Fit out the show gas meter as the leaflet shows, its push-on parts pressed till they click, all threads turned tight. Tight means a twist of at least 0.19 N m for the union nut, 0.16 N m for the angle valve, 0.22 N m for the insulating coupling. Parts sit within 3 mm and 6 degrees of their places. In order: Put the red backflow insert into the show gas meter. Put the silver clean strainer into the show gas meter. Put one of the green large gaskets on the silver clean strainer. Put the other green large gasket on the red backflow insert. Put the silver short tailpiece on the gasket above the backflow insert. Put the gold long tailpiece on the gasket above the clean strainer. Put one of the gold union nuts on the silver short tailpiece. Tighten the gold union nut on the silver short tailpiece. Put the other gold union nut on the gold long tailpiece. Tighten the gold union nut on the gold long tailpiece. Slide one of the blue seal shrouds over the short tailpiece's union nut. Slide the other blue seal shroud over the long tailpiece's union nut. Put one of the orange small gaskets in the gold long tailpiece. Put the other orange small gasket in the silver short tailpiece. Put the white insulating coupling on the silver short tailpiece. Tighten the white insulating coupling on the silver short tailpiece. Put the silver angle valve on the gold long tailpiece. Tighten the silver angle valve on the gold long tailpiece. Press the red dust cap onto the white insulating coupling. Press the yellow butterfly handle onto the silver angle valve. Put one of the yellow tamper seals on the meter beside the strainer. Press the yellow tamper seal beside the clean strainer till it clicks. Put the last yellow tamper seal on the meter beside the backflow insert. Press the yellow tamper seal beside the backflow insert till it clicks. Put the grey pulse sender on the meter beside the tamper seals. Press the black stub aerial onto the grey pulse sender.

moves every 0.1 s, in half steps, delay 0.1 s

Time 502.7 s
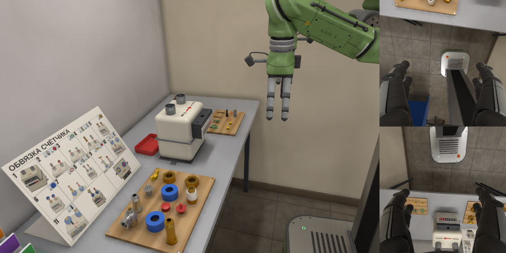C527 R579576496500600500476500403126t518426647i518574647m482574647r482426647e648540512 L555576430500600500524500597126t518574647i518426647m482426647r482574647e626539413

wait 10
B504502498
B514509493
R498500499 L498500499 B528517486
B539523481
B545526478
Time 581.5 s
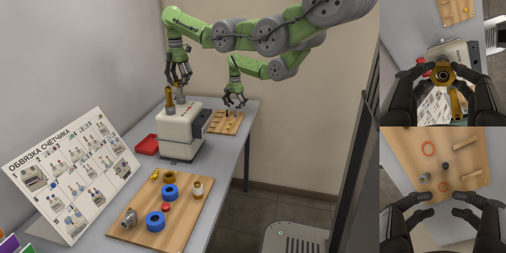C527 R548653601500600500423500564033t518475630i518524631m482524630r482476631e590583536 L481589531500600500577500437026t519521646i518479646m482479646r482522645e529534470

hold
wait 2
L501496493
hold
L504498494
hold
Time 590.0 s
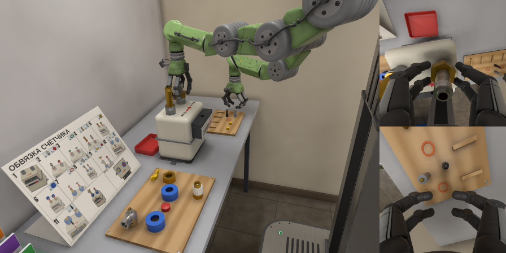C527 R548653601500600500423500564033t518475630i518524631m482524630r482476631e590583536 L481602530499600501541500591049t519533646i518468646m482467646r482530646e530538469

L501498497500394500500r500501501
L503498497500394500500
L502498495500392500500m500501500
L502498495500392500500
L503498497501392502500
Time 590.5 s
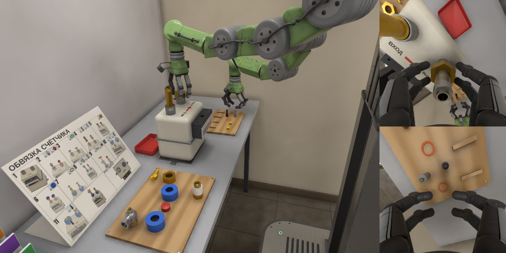C527 R548653601500600500423500564033t518475630i518524631m482524630r482476631e590583536 L481602530499600500445500583050t519533646i518467646m482467646r482532647e530540470

L503498497501394502500
L502498495500394500500
L502496495500394500500
L503498497500394500500
L503498497500394500500
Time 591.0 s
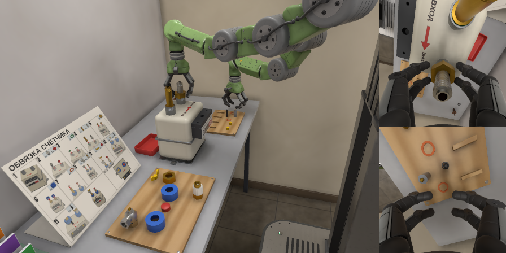C527 R548653601500600500423500564033t518475630i518524631m482524630r482476631e590583536 L481602530499600499400499498050t519533646i518467646m482467646r482532647e530541470

L503498497500392500500
L502498495500392500500
L502496495502394499500
L502498495502394499500
L502500495500394500500
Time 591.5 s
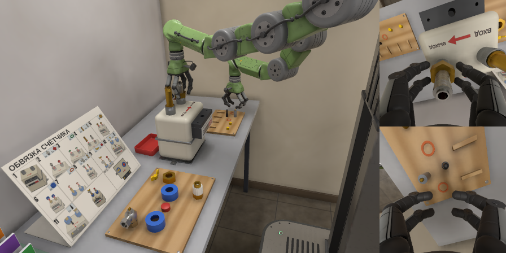C527 R548653601500600500423500564033t518475630i518524631m482524630r482476631e590583536 L481601530500600499449499414050t519533646i518467646m482467646r482532647e529541470

L501496497500394500500
L503496497500392500500
L502498495500392500500t500496501i500504501m500504501r500495500
L502500495500392500500t500491501i500509501m500510501r500490500
L502498495500410500500t500489500i500512500m500512500r500488500
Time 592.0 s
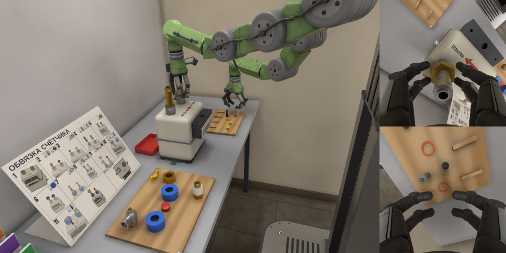C527 R548653601500600500423500564033t518475630i518524631m482524630r482476631e590583536 L481602530501600499545499411049t519532646i518467646m482468646r482532647e529541470

L503498497501452502500t500497499i500503499m500503499r500497499
L503498497t500491497i500513496m500513496r500487496
Lt500483494i500525491m500524491r500475490
L503496497500500500500t500475490i500535484m500535484r500465483
Lt500478490
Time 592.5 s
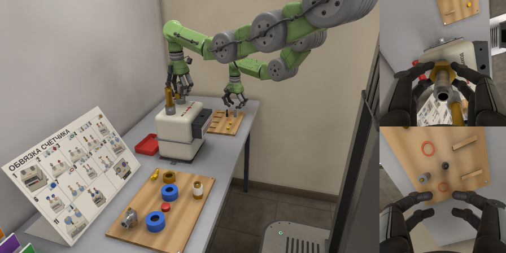C527 R548653601500600500423500564033t518475630i518524631m482524630r482476631e590583536 L481602530501600500577499437029t519522646i518477646m482478646r482522646e529542470

hold
hold
Lt499479491
L505492496
hold
hold
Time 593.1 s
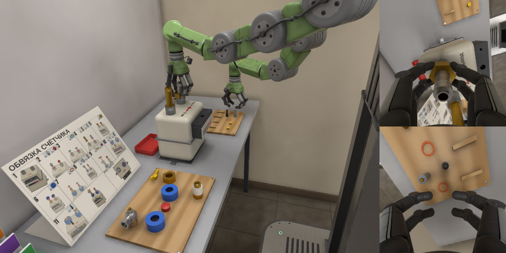C527 R548653601500600500423500564033t518475630i518524631m482524630r482476631e590583536 L481602530501600500577499437027t519520645i518478646m482479646r482521646e529543470

L506492498
hold
L506492498502502499500
L505492496500532500500
L505492496500574500500
L505492496500600500500
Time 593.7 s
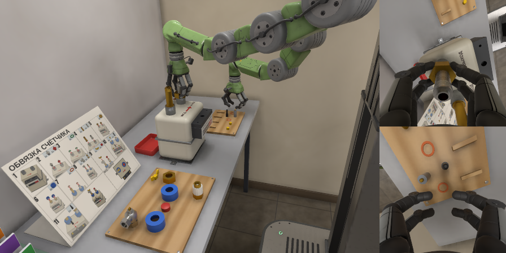C527 R548653601500600500423500564033t518475630i518524631m482524630r482476631e590583536 L481602530501600500566499425027t519521645i518478646m482479646r482521646e530543470

L505492496500608500500
L505492496500608500500
L505492496500608500500
L505492496500608500500
L505492496500608500500
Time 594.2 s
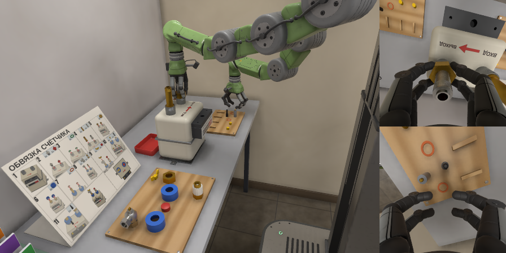C527 R548653601500600500423500564033t518475630i518524631m482524630r482476631e591583536 L481602530500600499473499404027t519521645i518478646m482479646r482521646e530542470

L505492496500608500500
L505492496500608500500
L505492496500608500500
L505492496500608500500
L505492496500608500500
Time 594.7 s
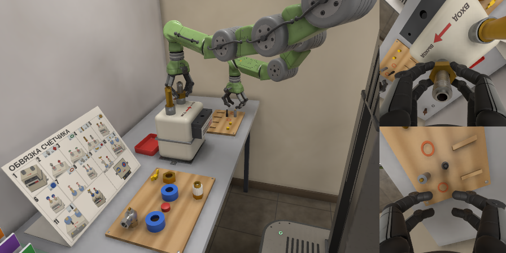C527 R548653601500600500423500564033t518475630i518524631m482524630r482476631e591583536 L481602530500600499404499470027t519521645i518478646m482479646r482522646e530541470

L505492496500608500500
L505492496501608502500e500498500
L503492497501608502500e500498500
L503492497500608500500e498492501
L503492497500608500500
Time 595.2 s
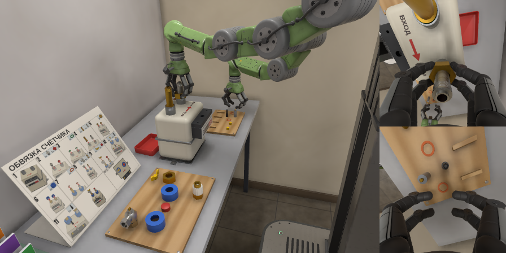C527 R548653601500600500423500564033t518475630i518524631m482524630r482476631e591583536 L481602530499600500424499565027t519521645i518478646m482479646r482521646e530541470

L503492497500608500500
L503492497500606500500
L503492497502606499500
L503492497503606501500
L503492497501606502500
